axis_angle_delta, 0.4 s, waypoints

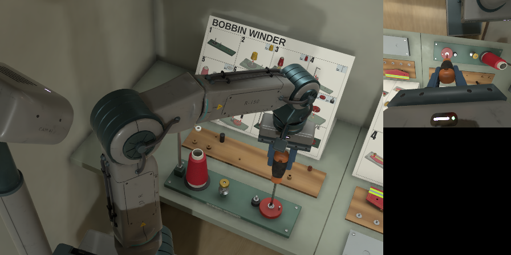R 321 -224 206, 0 0 -100, -4 100 0, 31. Base. Camera -419 -249 1046, 66 21 -72, 31 -95 1

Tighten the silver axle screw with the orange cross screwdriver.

position: 0.0 -0.1 0.4; rotation: 0.00 0.00 1.00 40.1; gripper: 2.2
base: 0.0 0.0 0.0
